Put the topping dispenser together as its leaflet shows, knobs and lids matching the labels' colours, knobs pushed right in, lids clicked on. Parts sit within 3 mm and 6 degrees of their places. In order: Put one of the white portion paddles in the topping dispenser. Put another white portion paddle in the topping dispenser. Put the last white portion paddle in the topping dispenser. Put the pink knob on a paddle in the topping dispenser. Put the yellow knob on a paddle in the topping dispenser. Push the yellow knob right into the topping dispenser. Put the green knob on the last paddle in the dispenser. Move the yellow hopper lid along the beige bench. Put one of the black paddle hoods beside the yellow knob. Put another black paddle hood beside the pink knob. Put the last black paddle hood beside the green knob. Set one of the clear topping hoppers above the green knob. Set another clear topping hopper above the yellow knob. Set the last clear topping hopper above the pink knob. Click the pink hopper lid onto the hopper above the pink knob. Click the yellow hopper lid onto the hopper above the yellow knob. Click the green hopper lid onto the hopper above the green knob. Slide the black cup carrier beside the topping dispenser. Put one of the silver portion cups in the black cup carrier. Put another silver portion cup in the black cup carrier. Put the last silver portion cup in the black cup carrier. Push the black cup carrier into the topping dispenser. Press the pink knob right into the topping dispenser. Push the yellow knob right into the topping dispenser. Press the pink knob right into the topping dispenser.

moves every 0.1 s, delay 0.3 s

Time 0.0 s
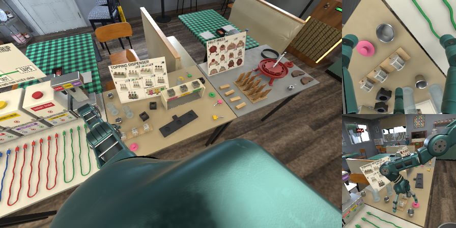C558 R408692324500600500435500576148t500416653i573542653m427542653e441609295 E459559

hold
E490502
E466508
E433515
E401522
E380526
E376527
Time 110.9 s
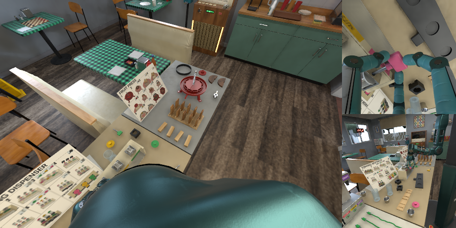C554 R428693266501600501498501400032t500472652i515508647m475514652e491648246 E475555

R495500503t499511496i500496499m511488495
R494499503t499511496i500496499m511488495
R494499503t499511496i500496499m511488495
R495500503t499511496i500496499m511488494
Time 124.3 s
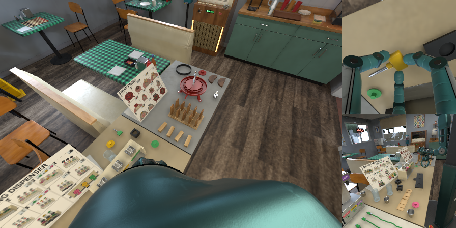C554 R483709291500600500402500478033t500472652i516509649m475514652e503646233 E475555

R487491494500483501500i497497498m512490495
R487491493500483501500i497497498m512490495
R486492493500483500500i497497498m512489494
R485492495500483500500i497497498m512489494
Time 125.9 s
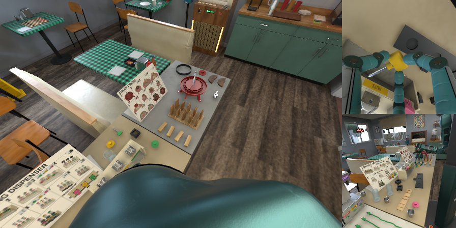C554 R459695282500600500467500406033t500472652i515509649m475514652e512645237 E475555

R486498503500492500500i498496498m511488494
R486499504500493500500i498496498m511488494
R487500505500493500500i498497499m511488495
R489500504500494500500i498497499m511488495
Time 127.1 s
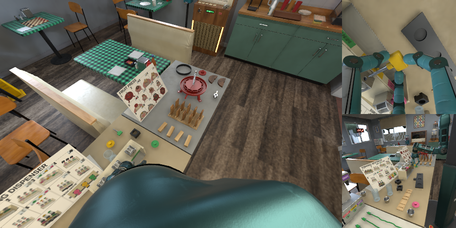C554 R447693284500600501496501400033t500472652i516509649m475514652e506647241 E475555

R498499501500501500500i499497499m511488495
R496499502i499497499m511488495
R496499503499501499500i499497499m511487495
R496499503i499497499m511487495
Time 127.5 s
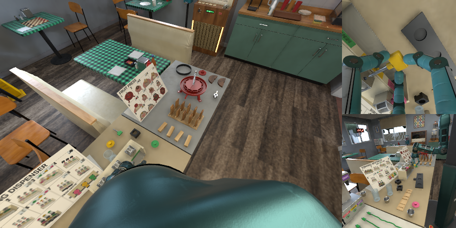C554 R447693284500600501496501400033t500472652i516509649m475514652e506647241 E475555

R496499503i499496499m511487495
R497500502i499496499m511487495
R497500502i499496499m511487494
R497500502i499496499m511487494
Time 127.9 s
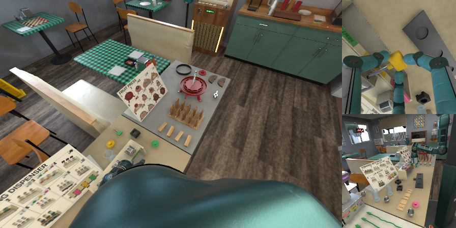C554 R445693286501600500495500400033t500472652i516509649m475514652e503647242 E475555

R496500502i499496499m511487494
R496500502i499496499m511487494
R497500502i499496499m510487495
Ri499496499m510487495
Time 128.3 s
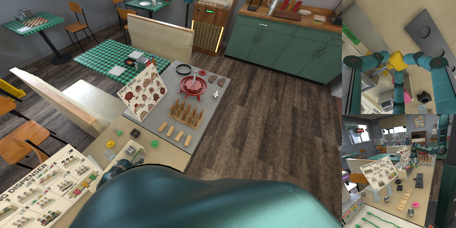C554 R444693286501600500495500400033t500472652i516509649m475514652e501647243 E475555

Ri499496499m510487494
R500500500t500511497i499496499m510487494
Ri499496499m510487494
Ri499496499m510487494
R499500500i499496499m510487495
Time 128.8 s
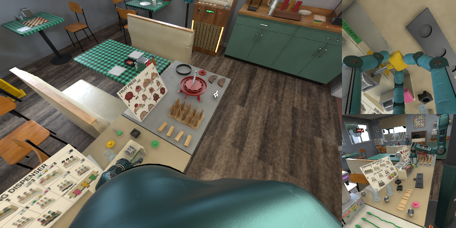C554 R443693287501600500495500400033t500472652i516509649m475514652e500647243 E475555

R497499501i500497499m510487495
R495499502t500510496i500497499m510488495
R494501504i501497499m509488495
R494501504i501497499m509489495
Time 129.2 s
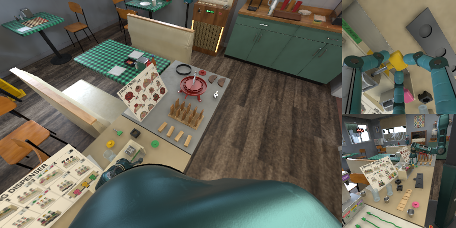C554 R443693287501600500495500400033t500472653i516509649m475514652e500647244 E475555

R494500504t500511496i500496499m510488495
R494499504i500496500m511488495
R495500504i500496500m511487495
R496500503i500496499m511487494
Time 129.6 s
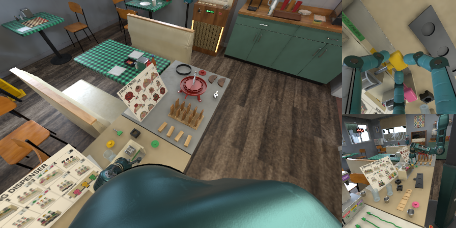C554 R440693289501600500495500400033t500472652i516509648m475514652e497648245 E475555

R496500502i500496499m511487494
R496500502i500496499m511487494
R495500503i500496500m511487494
R495500503i501496500m511487494
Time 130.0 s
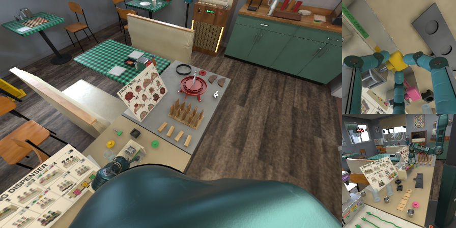C554 R438693290501600500495500400033t500472652i516509649m475514652e495648246 E475555

R496500502i501496500m511487494
R496500502i501496499m511487494
R497500502i501496499m510487494
R498500501i501496499m510487494
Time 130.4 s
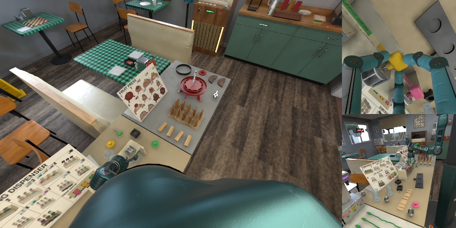C554 R436693291501600500495500400033t500472652i515509649m475514652e493648247 E475555

R499501501i501496500m510487495
Ri501496500m511487495
Ri501496500m510487495
Ri501496500m511487495
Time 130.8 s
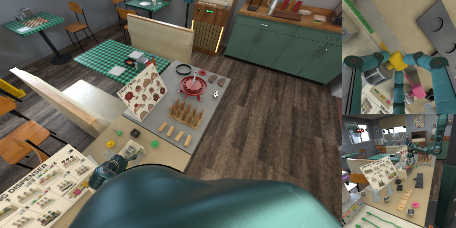C554 R435693292501600500495500400033t500472652i516509648m475514652e492648247 E475555

Ri501496499m511487494
R498501501i501496499m511487494
R497501501i501496500m511487495
R497501501i501496500m511487495
R497501501i501496500m511487494
R497501501t499511496i501496500m511487494
